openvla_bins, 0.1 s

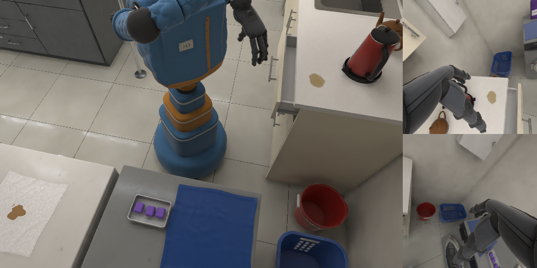R 166 -286 874, 0 53 85, 54 72 -45, 96, tips 17 -13 122, 29 106 124, 6 107 125, -18 107 121. L 483 -572 1029, 1 53 85, -53 -71 45, 96, tips 17 13 122, 29 -106 123, 6 -107 125, -18 -107 121. Camera 1888, -1 -53 -85

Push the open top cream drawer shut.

128 128 128 128 128 128 255 128 128 128 128 128 128 128 128 128 128 128 128 130 129 129 128 128 128 255 128 128 128 128 128 128 128 128 128 128 128 128
